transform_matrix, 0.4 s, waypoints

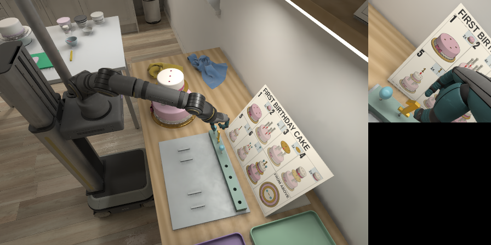R 594 -292 142, -1 2 -100, 100 -3 -1, 15, tips 13 20 104, 13 59 105, 5 36 62. Base. Camera 365 -829 882, 10 63 -77, 98 -20 -4
matrix: 0.028 1.000 -0.006 0.594 0.999 -0.028 0.025 -0.292 0.024 -0.007 -1.000 0.142; gripper: 0.015; thumb: 0.013 0.020 0.104; index: 0.013 0.059 0.105; middle: 0.005 0.036 0.062
base: 0.000 0.000 0.000

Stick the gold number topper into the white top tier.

matrix: 0.008 1.000 -0.004 0.594 1.000 -0.008 0.006 -0.294 0.006 -0.004 -1.000 0.134; thumb: 0.013 0.020 0.105; index: 0.013 0.058 0.105
